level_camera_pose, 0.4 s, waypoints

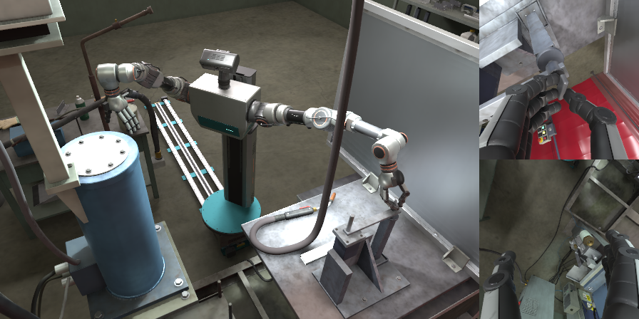R -504 879 1261, 0 100 0, 88 0 -47, 126, tips 0 -75 145, 23 74 147, 0 74 147, -23 74 147. L 609 1042 955, 30 88 -38, 95 -32 -1, 4, tips 0 14 145, 23 -8 146, 0 -8 146, -23 -2 144. Base. Camera 1528, 0 65 76, 100 0 0
R374720565500600500588500453126t500500500i500500500m500500500r500500500 L652760489530588462595468499004t500500500i500500500m500500500r500500500 B500500500

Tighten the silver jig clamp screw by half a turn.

L650761489530588463564453440000t500486494i500506498m500505498r500500499
